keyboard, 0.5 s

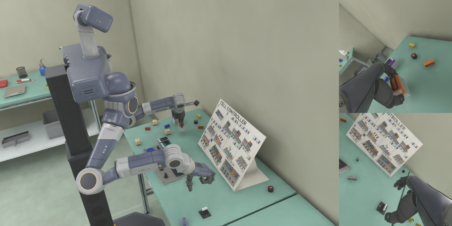R 47 835 874, 0 100 0, 89 0 46, 75, tips 15 2 124, 24 92 125, 6 91 125, -10 40 66, -22 39 59. L -13 906 1492, -3 100 -2, 7 -2 -100, 51, tips 15 -14 124, 24 -79 126, 6 -79 125, -10 -42 57, -22 -42 51. Base. Camera 986, -5 49 87, 100 9 0

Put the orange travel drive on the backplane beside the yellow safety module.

L> a17 r38 s110 e26 l1 x15 thumb 1 -7 -3 index 0 4 -1 middle 0 3 -2 ring 1 -1 -1
